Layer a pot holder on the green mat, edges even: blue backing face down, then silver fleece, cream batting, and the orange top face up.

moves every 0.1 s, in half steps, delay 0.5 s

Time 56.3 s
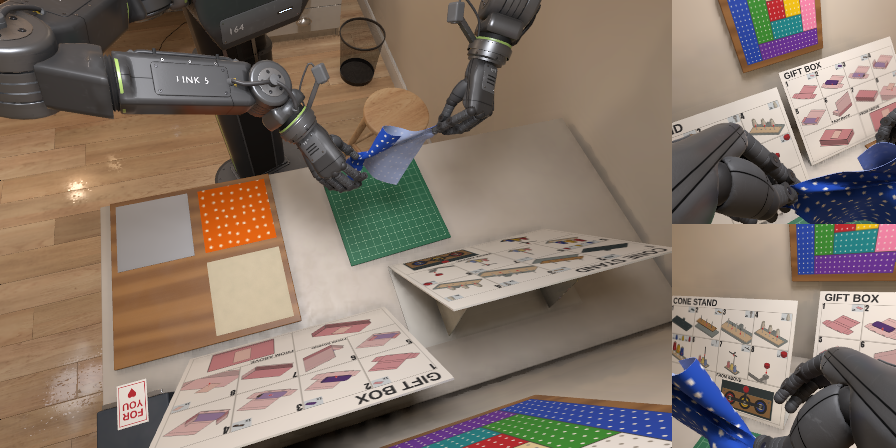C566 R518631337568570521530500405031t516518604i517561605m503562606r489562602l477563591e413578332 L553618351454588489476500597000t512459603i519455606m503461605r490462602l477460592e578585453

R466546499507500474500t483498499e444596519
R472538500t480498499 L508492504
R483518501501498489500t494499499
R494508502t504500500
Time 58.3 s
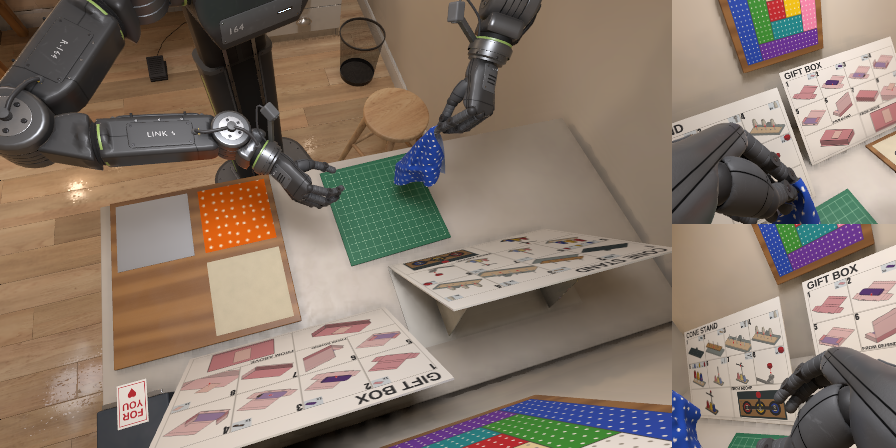C566 R509642336586542528531500405032t512517605i517561605m503562606r489562602l477563591e392610333 L553618351454588489476500597000t513457602i520454607m504463604r490462602l477460592e578584453

hold
hold
hold
hold
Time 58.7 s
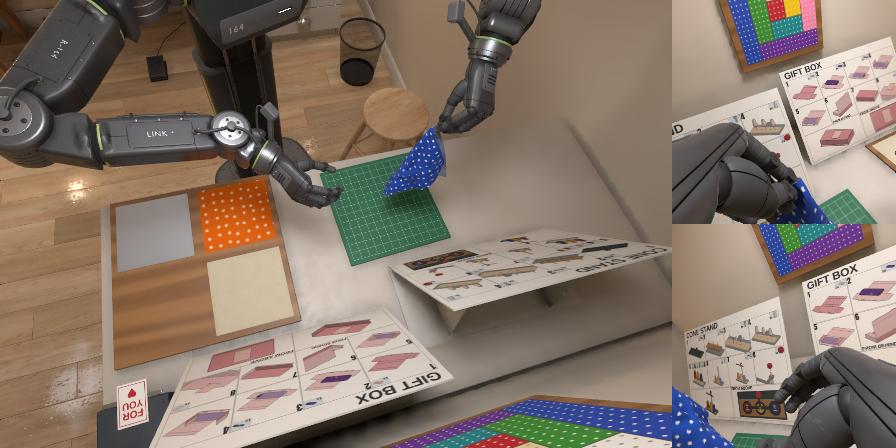C566 R509642336586542528531500405032t512517605i517561605m503562606r489562602l477563591e392610333 L553618351454588489476500597000t513457602i520454607m504463604r490462602l477460592e578584453

hold
hold
hold
hold
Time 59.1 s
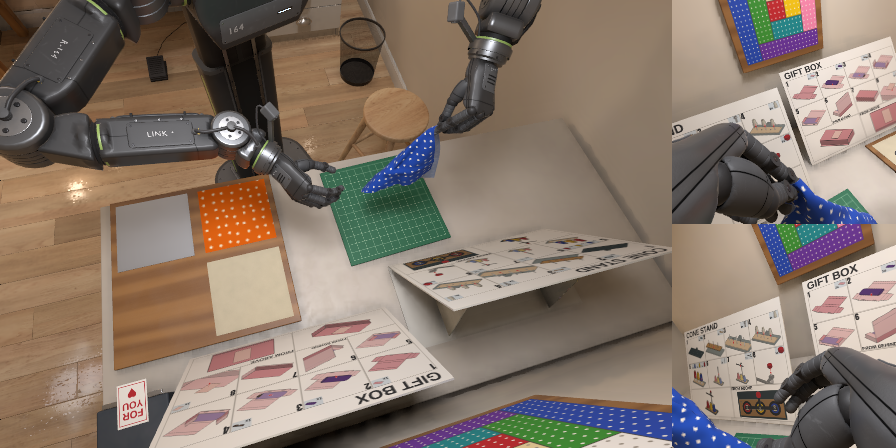C566 R509642336586542528531500405032t512517605i517561605m503562606r489562602l477563591e392610333 L553618351454588489476500597000t513457602i520454607m503463604r490462602l477460592e578584453

hold
hold
hold
hold
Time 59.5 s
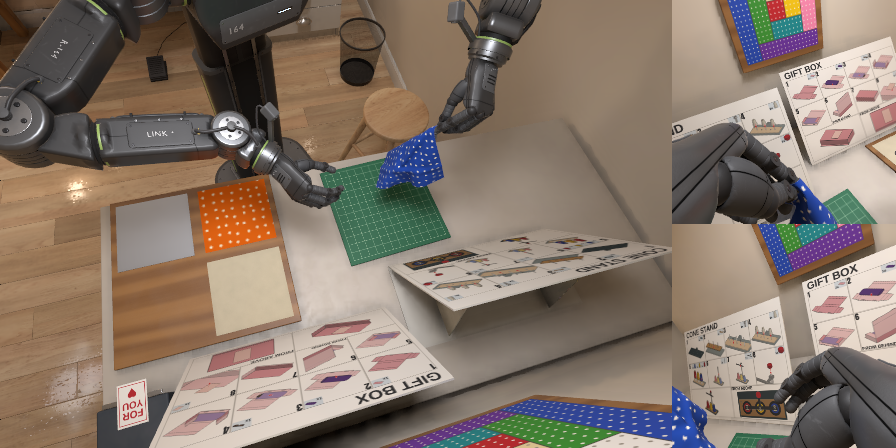C566 R509642336586542528531500405032t512517605i517561605m503562606r489562602l477563591e392610333 L553618351454588489476500597000t513457602i520454607m503463604r490462602l477460592e578584453

hold
hold
hold
hold
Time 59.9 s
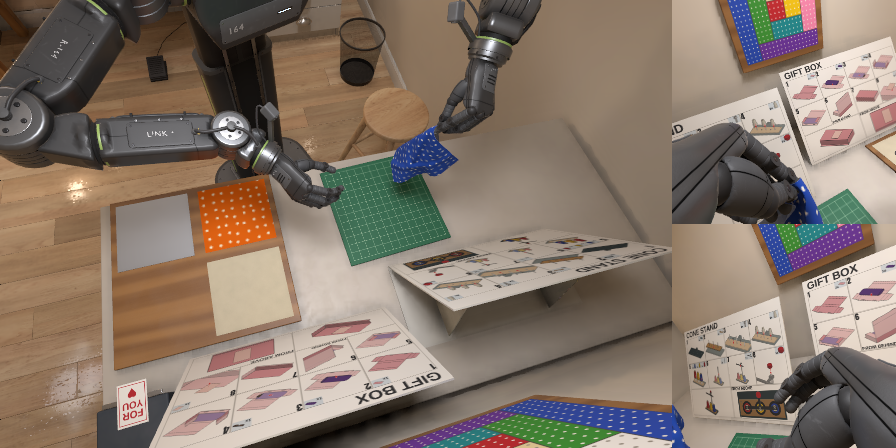C566 R509642336586542528531500405032t512517605i517561605m503562606r489562602l477563591e392610333 L553618351454588489476500597000t513457602i520454607m503463604r490462602l477460592e578584453

hold
hold
hold
hold
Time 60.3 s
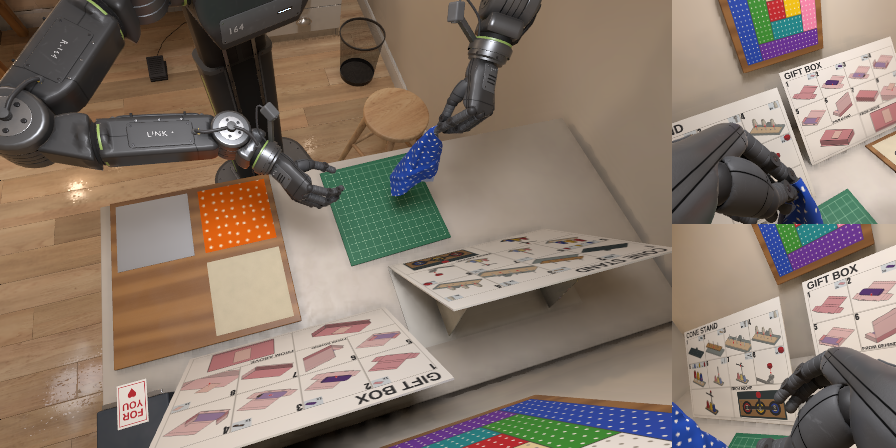C566 R509642336586542528531500405032t512517605i517561605m503562606r489562602l477563591e392610333 L553618351454588489476500597000t513457602i520454607m503463604r490462602l477460592e578584453

hold
hold
hold
hold
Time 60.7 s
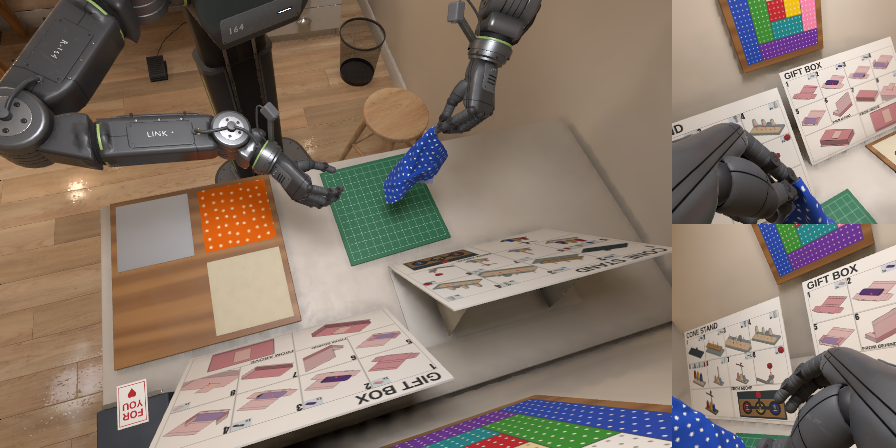C566 R509642336586542528531500405032t512517605i517561605m503562606r489562602l477563591e392610333 L553618351454588489476500597000t513457602i520454607m503463604r490462602l477460592e578584453

hold
hold
hold
hold
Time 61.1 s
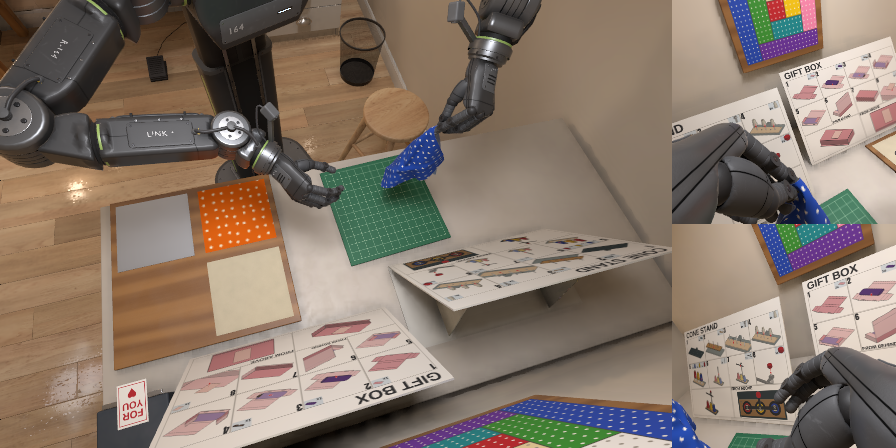C566 R509642336586542528531500405032t512517605i517561605m503562606r489562602l477563591e392610333 L553618351454588489476500597000t513457602i520454607m503463604r490462602l477460592e578584453

hold
hold
hold
hold
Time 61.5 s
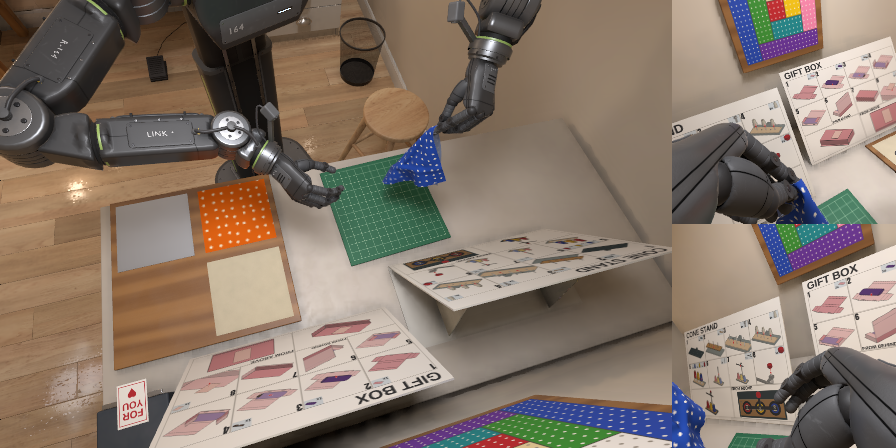C566 R509642336586542528531500405032t512517605i517561605m503562606r489562602l477563591e392610333 L553618351454588489476500597000t513457602i520454607m503463604r490462602l477460592e578584453

hold
hold
hold
hold
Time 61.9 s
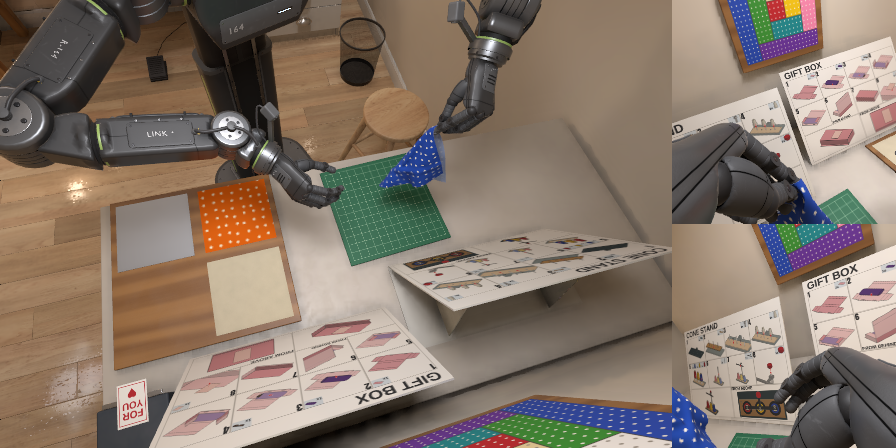C566 R509642336586542528531500405032t512517605i517561605m503562606r489562602l477563591e392610333 L553618351454588489476500597000t513457602i520454607m503463604r490462602l477460592e578584453

hold
hold
hold
hold
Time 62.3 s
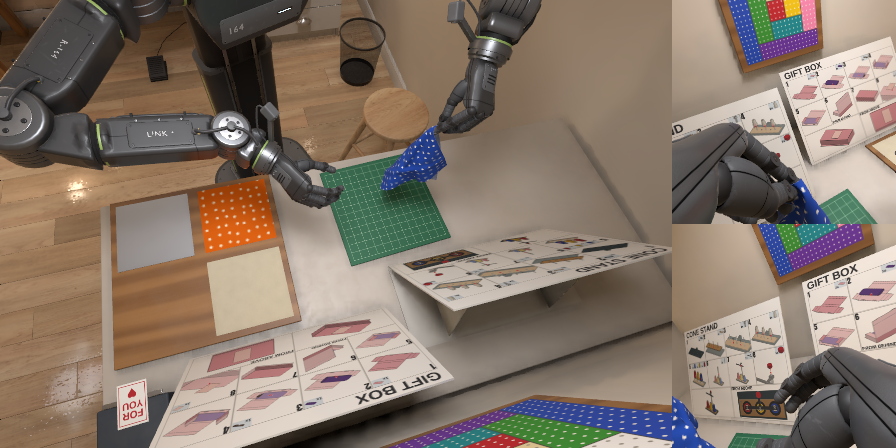C566 R509642336586542528531500405032t512517605i517561605m503562606r489562602l477563591e392610333 L553618351454588489476500597000t513457602i520454607m503463604r490462602l477460592e578584453

hold
hold
hold
hold
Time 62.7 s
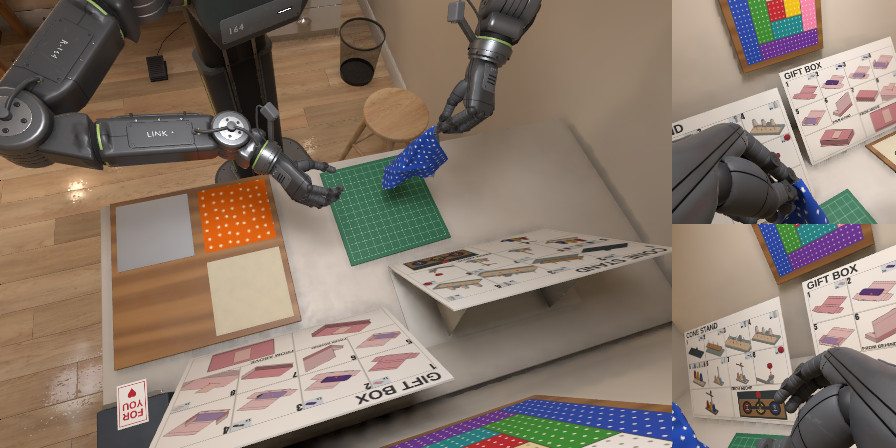C566 R509642336586542528531500405032t512517605i517561605m503562606r489562602l477563591e392610333 L553618351454588489476500597000t513457602i520454607m503463604r490462602l477460592e578584453

hold
hold
hold
hold
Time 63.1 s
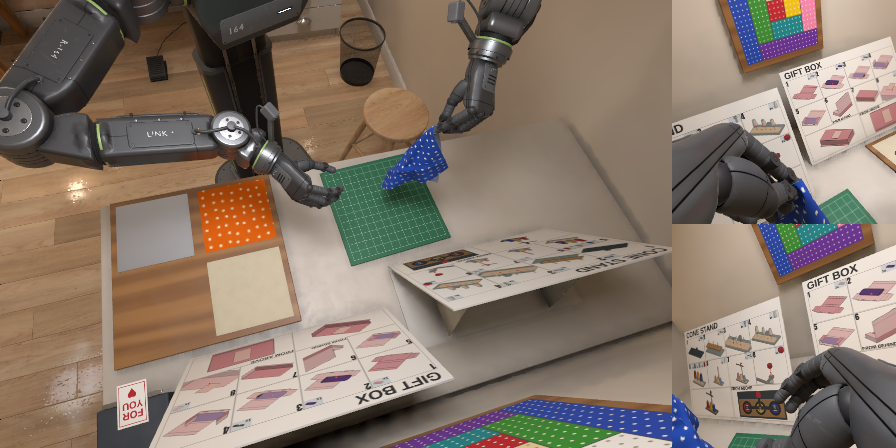C566 R509642336586542528531500405032t512517605i517561605m503562606r489562602l477563591e392610333 L553618351454588489476500597000t513457602i520454607m503463604r490462602l477460592e578584453

hold
hold
hold
hold
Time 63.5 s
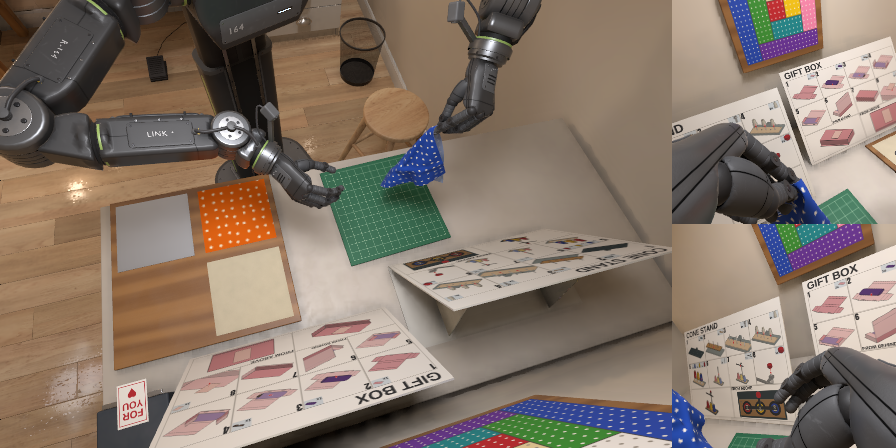C566 R509642336586542528531500405032t512517605i517561605m503562606r489562602l477563591e392610333 L553618351454588489476500597000t513457602i520454607m503463604r490462602l477460592e578584453

hold
hold
hold
hold
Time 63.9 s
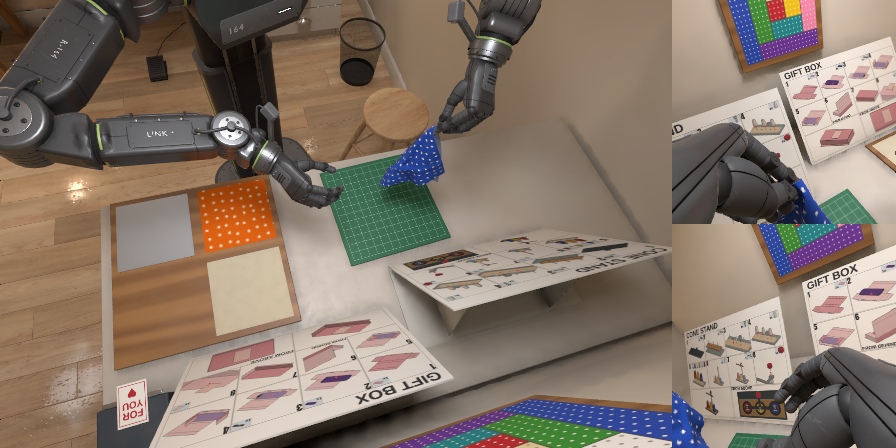C566 R509642336586542528531500405032t512517605i517561605m503562606r489562602l477563591e392610333 L553618351454588489476500597000t513457602i520454607m503463604r490462602l477460592e578584453

hold
hold
hold
hold
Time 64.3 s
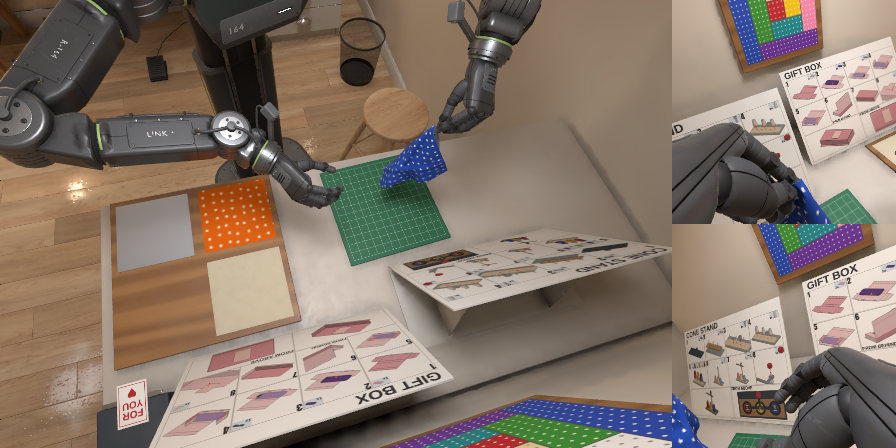C566 R509642336586542528531500405032t512517605i517561605m503562606r489562602l477563591e392610333 L553618351454588489476500597000t513457602i520454607m503463604r490462602l477460592e578584453

hold
hold
hold
hold
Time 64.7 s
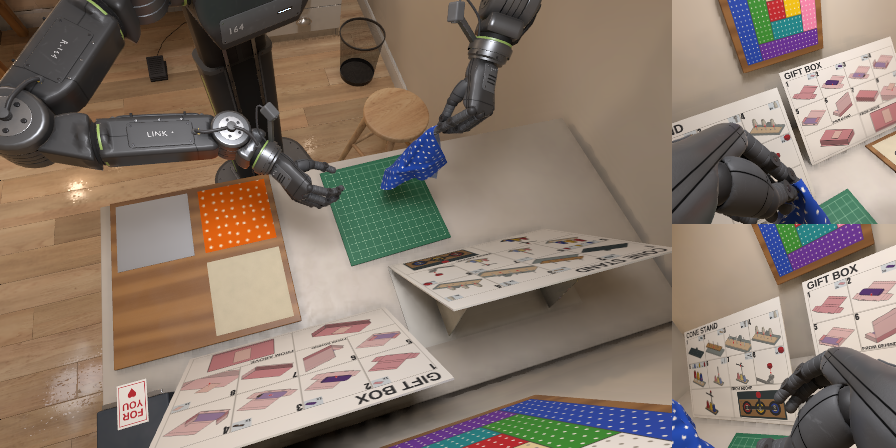C566 R509642336586542528531500405032t512517605i517561605m503562606r489562602l477563591e392610333 L553618351454588489476500597000t513457602i520454607m503463604r490462602l477460592e578584453

hold
hold
hold
Li494532482
